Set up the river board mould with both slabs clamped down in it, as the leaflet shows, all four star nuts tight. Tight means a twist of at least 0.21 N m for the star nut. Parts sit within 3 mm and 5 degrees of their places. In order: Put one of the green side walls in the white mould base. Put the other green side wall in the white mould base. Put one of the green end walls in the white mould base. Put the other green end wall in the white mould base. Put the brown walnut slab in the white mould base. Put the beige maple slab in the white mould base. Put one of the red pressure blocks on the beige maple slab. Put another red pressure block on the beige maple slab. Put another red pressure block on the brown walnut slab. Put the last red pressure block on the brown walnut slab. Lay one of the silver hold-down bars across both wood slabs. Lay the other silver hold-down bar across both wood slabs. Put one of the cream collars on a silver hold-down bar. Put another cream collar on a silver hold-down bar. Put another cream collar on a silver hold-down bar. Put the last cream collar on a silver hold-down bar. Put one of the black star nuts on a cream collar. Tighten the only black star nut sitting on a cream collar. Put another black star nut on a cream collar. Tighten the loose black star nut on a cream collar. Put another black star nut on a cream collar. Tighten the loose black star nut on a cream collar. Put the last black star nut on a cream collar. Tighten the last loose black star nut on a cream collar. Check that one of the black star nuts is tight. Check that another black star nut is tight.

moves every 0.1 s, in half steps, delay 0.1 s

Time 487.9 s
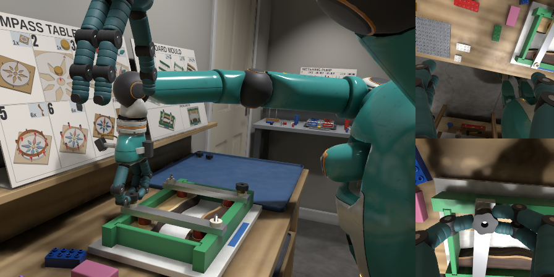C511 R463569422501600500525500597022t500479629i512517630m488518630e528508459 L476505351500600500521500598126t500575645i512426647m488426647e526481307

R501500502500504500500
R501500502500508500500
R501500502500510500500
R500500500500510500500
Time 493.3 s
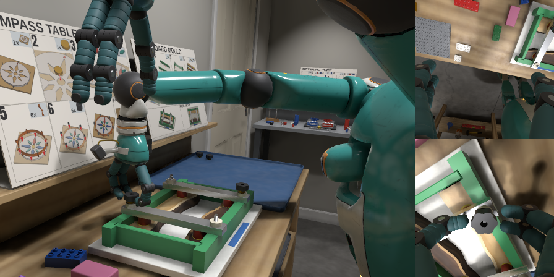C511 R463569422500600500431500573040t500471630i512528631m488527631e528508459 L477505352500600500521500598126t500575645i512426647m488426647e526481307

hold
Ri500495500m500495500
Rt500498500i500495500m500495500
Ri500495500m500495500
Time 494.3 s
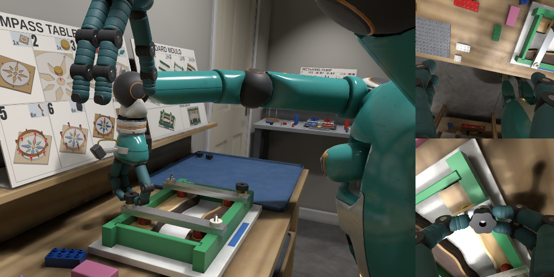C511 R463569422500600500431500573026t500473630i512517631m488516631e528508459 L477505352500600500521500598126t500575645i512426647m488426647e526481307

Rt500517492i500490493m500489493
Rt500513494i500490495m500490495
Rt500513494i500488495m500488495
Rt500513494m500488495
Rt500514494
Rt500514493i500488494m500488494
R500498500500504500500t500515493i500487494
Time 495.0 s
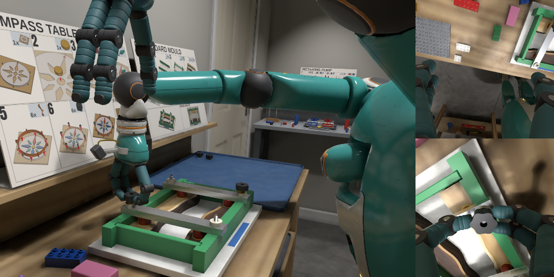C511 R463569422500600500431500573022t500477629i512516630m488515630e528508459 L477505352500600500521500598126t500575645i512426647m488426647e526481307

R500498500500512500500t500515492m500487493
R500498500500516500500
R500498500500518500500
R500498500500520500500t500514493i500489494m500488494
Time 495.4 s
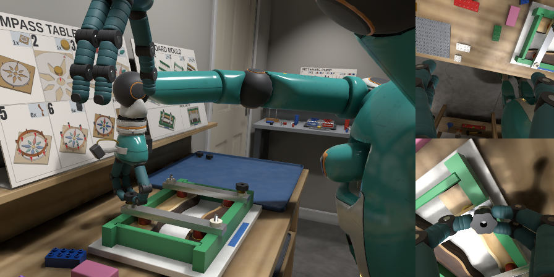C511 R463569422500600500437500577021t500478629i512516630m488515630e528508459 L477505352500600500521500598126t500575645i512426647m488426647e526481307

R502500499500520500500t500515492i500488494m500487494
R502498499500518500500
R499498498500518500500
R499498498500516500500
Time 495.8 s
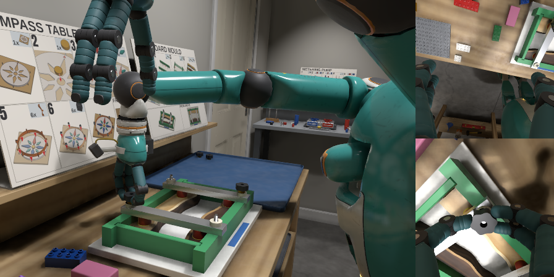C511 R463569422500600500448500586021t500478629i512515630m488516631e528508459 L476505352500600500521500598126t500575645i512426647m488426647e526481307

R502498499500510500500
R502498499500508500500
R502498499500508500500
R501498497500508500500
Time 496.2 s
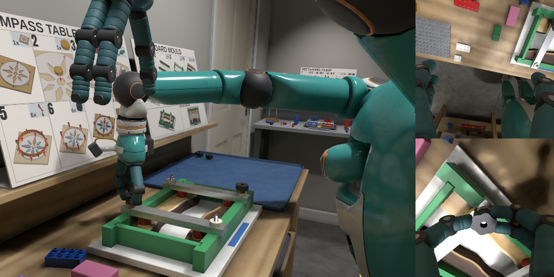C511 R463569422500600500456500590021t500478629i512515630m488516631e528508459 L476505352500600500521500598126t500575645i512426647m488426647e526481307

R501500497500506500500
R501498497500506500500
R502498499500506500500m500486492
R502498499500508500500
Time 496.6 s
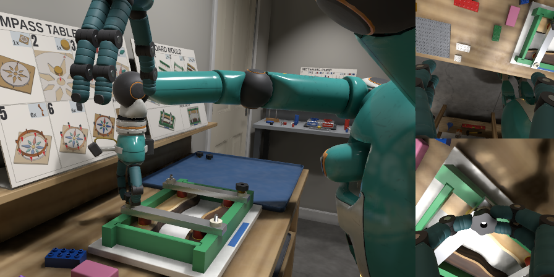C511 R463569422500600500460500592021t500478629i512515630m488516631e528508458 L477505352500600500521500598126t500575645i512426647m488426647e526481307

R501498497500508500500
R501498497500506500500
R501498497500506500500
R499498498500508500500
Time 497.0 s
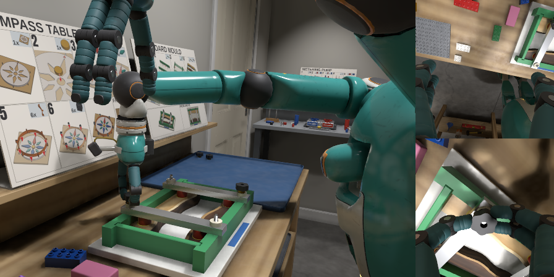C511 R463569422501600500464500593021t500478629i512515630m488516631e528508458 L477505352500600500521500598126t500575645i512426647m488426647e526481307

R501498497500508500500
R502498499500508500500
R502498499500508500500
R501498497500506500500
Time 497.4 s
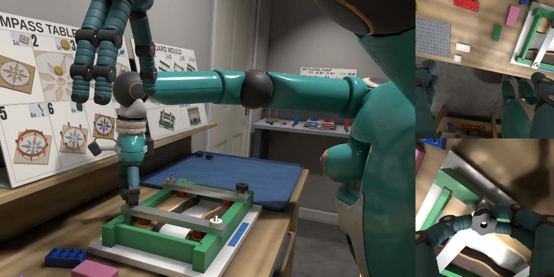C511 R463569422501600500469500595021t500478629i512515630m488516631e528508458 L476505352500600500521500598126t500575645i512426647m488426647e526481307

R501498497500506500500
R501498497500508500500
R501498497500508500500
R502498499500508500500
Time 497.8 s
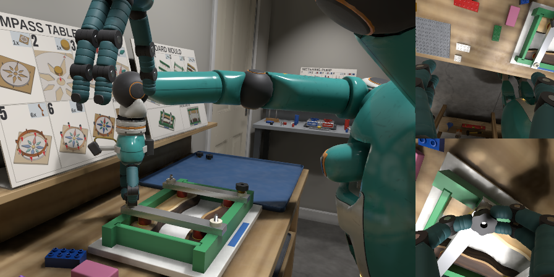C511 R463569422501600500473500596021t500478629i512515630m488516631e528508458 L476505352500600500521500598126t500575645i512426647m488426647e526481307

R502498499500508500500
R502498499500508500500
R502498499500508500500
R502498499500506500500
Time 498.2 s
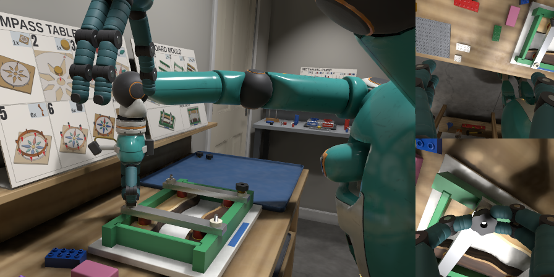C511 R463569422501600500478500598021t500478629i512515630m488516631e528508458 L476505352500600500521500598126t500575645i512426647m488426647e526481307

R502498499501506502500
R502498499501508502500
R502498499500508500500
R502498499500508500500
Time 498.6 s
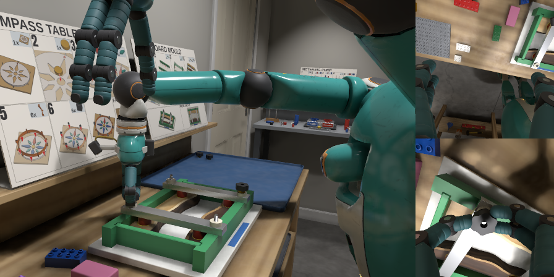C511 R463569422500600500482500598021t500478629i512515630m488516631e528508459 L476505352500600500521500598126t500575645i512426647m488426647e526481307

R502498499500508500500
R502498499500508500500
R502498499500508500500
R502498499500508500500
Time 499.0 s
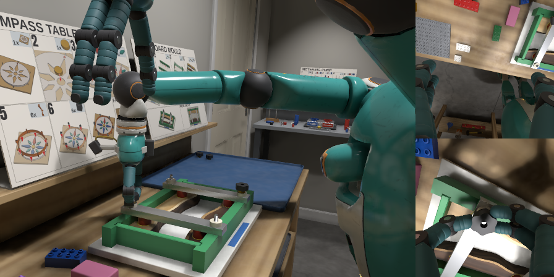C511 R463569422500600500487500599021t500478629i512515630m488516631e528508459 L476505352500600500521500598126t500575645i512426647m488426647e526481307

R502498499500508500500
R502498499500508500500
R500500500500498500500
hold
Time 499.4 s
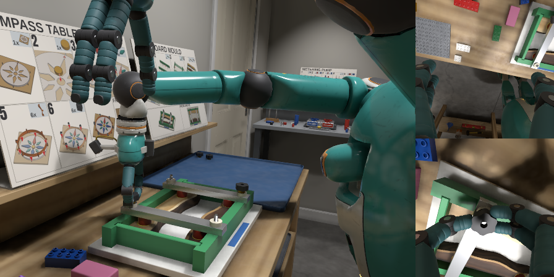C511 R463569422500600500491500600021t500478629i512515630m488516631e528508459 L476505352500600500521500598126t500575645i512426647m488426647e526481307

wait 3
Rt500517491i500488494m500484491
Rt500519488i500486492m500482489
Rt500520488
hold
hold
R502498499500504500500
R502498499500508500500
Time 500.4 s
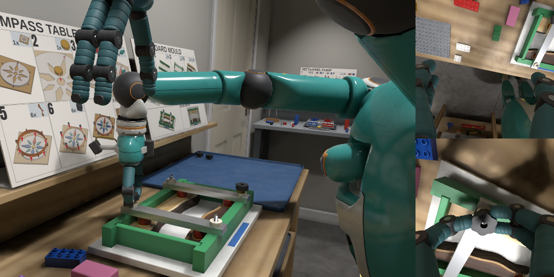C511 R463569422500600500489500599020t500478629i512515630m488516630e528509458 L477505352500600500521500598126t500575645i512426647m488426647e526481307

R502498499500510500500
R502498499500510500500
hold
hold
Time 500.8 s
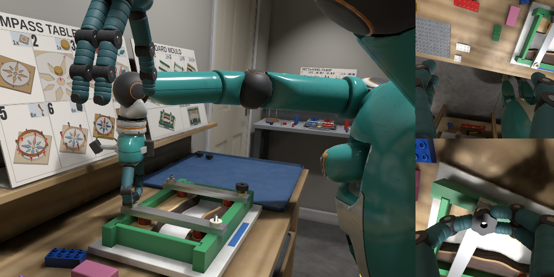C511 R463569422500600500494500600020t500478629i512515630m488516630e528508459 L476505352500600500521500598126t500575645i512426647m488426647e526481307

hold
hold
hold
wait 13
R502498499500506500500
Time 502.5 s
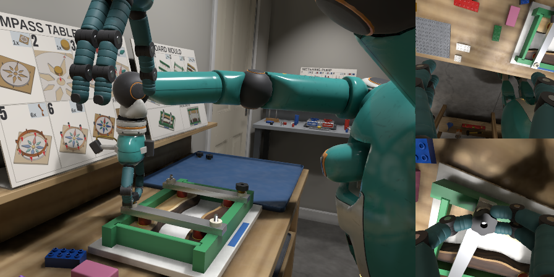C511 R463569422500600500494500600020t500479629i512515630m488516630e528508459 L476505352500600500521500598126t500575645i512426647m488426647e526481307

R502498499500508500500
R502500499500508500500
R500500500500508500500
R500500500500510500500
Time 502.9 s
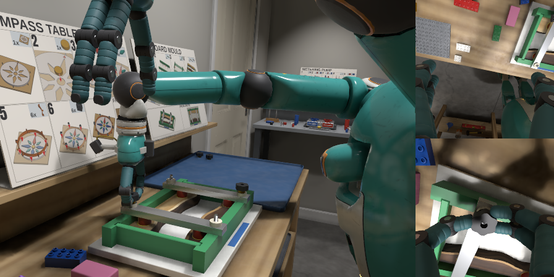C511 R463569422500600500498500600020t500479629i512515630m488516630e528508459 L476505352500600500521500598126t500575645i512426647m488426647e526481307

R500500500500510500500
R500498500500508500500
R500498500500508500500
R500498500500508500500
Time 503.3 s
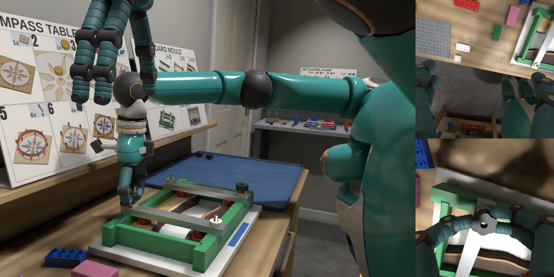C511 R463569422501600500503500600020t500478629i512514630m488516630e528509458 L477505352500600500521500598126t500575645i512426647m488426647e526481307

hold
R500498500500504500500
R500498500500506500500
hold
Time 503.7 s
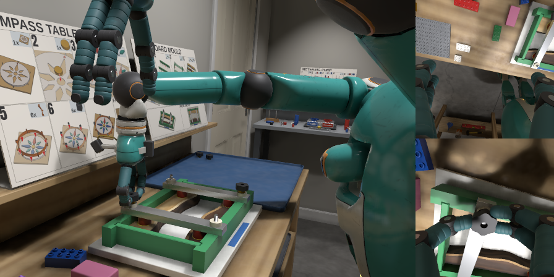C511 R463569422501600500506500600020t500478629i512514630m488516630e528509458 L477505352500600500521500598126t500575645i512426647m488426647e526481307

hold
R502498499500504500500
R502500499500506500500
hold
R500498500500504500500
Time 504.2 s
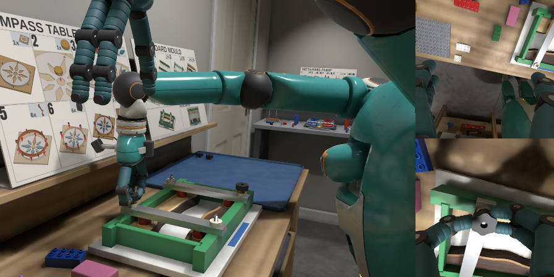C511 R463569422501600500508500600020t500479629i512514630m488516630e528509458 L476505352500600500521500598126t500575645i512426647m488426647e526481307

R500500500500506500500
hold
hold
R502500499500504500500
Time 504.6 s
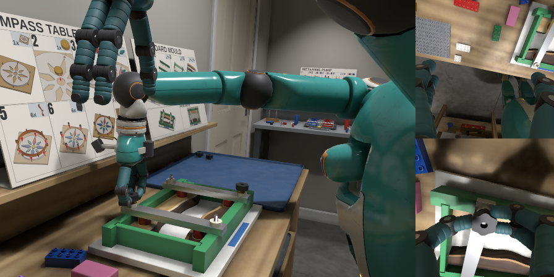C511 R463569422501600500510500600020t500479629i512514630m488516630e528509458 L477505352500600500521500598126t500575645i512426647m488426647e526481307

R502500499500506500500
hold
R502500499500506500500
hold
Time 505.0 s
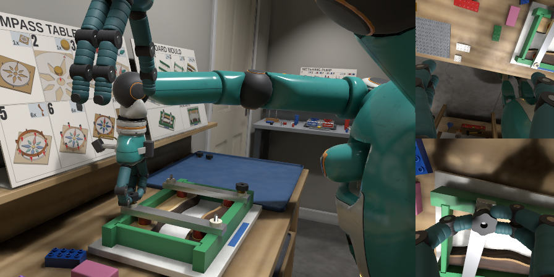C511 R463569422501600500512500599020t500479629i512515630m488516630e528509459 L476505352500600500521500598126t500575645i512426647m488426647e526481307

R502500499500504500500
R502500499500504500500
R502500499500506500500
hold
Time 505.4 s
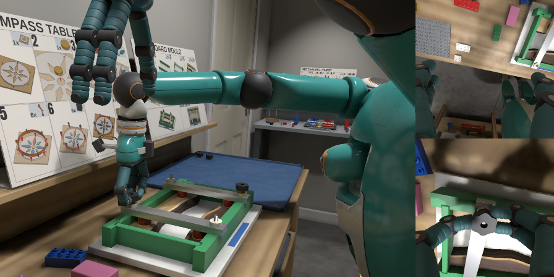C511 R463569422501600500513500599020t500479629i512515630m488516630e528509459 L476505352500600500521500598126t500575645i512426647m488426647e526481307

hold
R502500499500506500500
R502500499500508500500
R502500499500508500500
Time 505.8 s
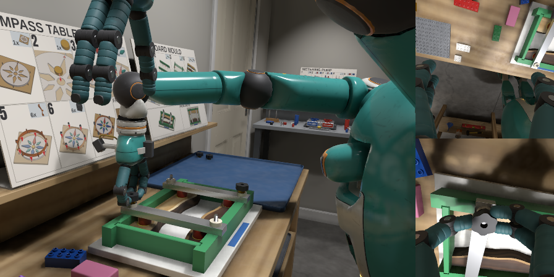C511 R463569422500600500516500599020t500479629i512515630m488516630e528509459 L476505352500600500521500598126t500575645i512426647m488426647e526481307

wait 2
Rt500515492i500489495m500485492
Rt500505498i500496499m500494498
Rt500499500i500501500m500501500
Rt500498500i500502500m500502500
Rt500497500i500503500m500503500
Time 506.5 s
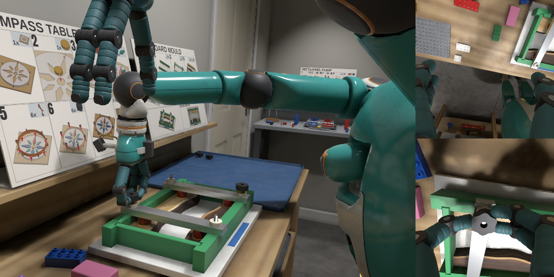C511 R463569422500600500518500598022t500477629i512515631m488517631e528509459 L477505352500600500521500598126t500575645i512426647m488426647e526481307

R500500500t500496499i500504499m500503499
Rt500492500i500512500m500510500
Rt500495500i500512499m500508500
Rt500498500i500508500
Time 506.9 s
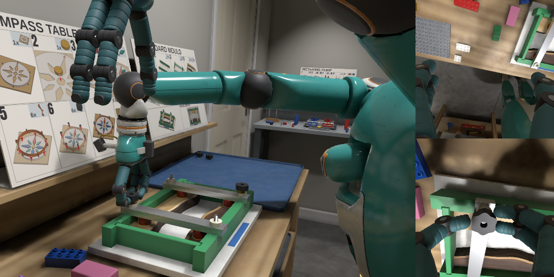C511 R463569422501600500518500598031t500473629i512520630m488521630e528509459 L477505352500600500521500598126t500575645i512426647m488426647e526481307

Rt500501500i500502500
hold
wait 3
R500492500
R500482500500498500500
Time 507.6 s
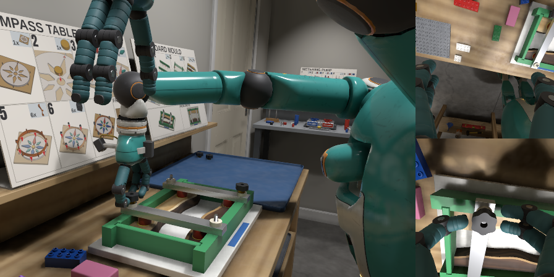C511 R463569422501600500519500598040t500471629i512527630m488527631e528509459 L477505352500600500521500598126t500575645i512426647m488426647e526481307

R498464501500496500500
R500448504500492500500i500501500m500501500
R510444524500486500500
R521450550500482500500t500499500i500502500m500502500e500458588
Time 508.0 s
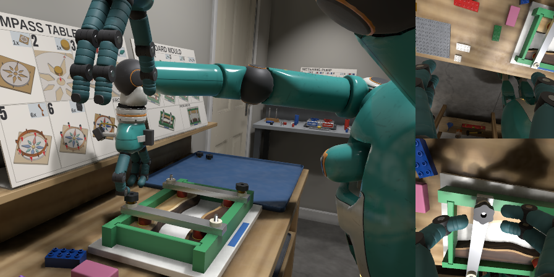C511 R463561422500600500515500599040t500471629i512527630m488527631e529505459 L477505352500600500521500598126t500575645i512426647m488426647e526481307

R531470574500478500500
R537490586500478500500t500498500i500502500m500502500
R538496588500478500500
R539500585499478498500t500497500i500502500m500502500
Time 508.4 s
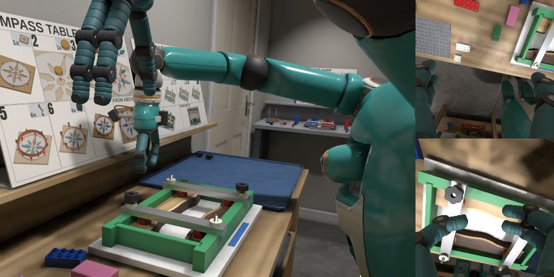C511 R469554437499600501500499600042t500470629i512529631m488529631e530498482 L477505352500600500521500598126t500575645i512426647m488426647e526482307

R537504582499478498500i500502500m500502500e531494587
R537506585501478497500t500497502i500503501m500503501
R541502585501478497500
R543504584499478498500t500498502i500503502m500503502
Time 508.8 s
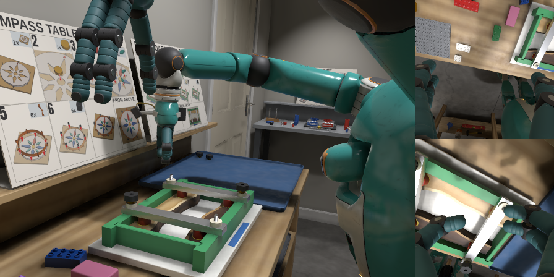C511 R478554456499600500483499598047t500467629i512531631m488531631e537496503 L477505352500600500521500598126t500575645i512426647m488426647e526481307

R541498585500478500500t500499502i500502502
R540498587502478499500t500498503i500502503m500502503e551492568
R540500587501478497500
R537498586499478498500t500498502i500502503m500502503
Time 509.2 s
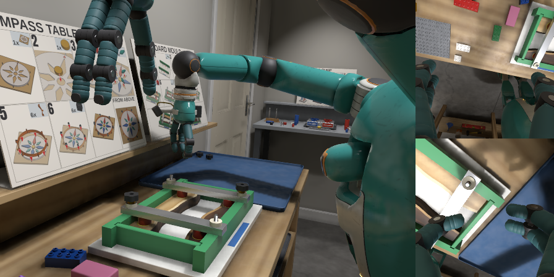C511 R487555475499600501466499594053t500465632i512534633m488534633e547496520 L477505352500600500521500598126t500575645i512426647m488426647e526481307

R538496588500478500500t500499501
R543498588500478500500t500499502i500503504m500503504
R542500586500478500500t500497503e564494546
R538500588502478499500t500498503i500503504m500503504
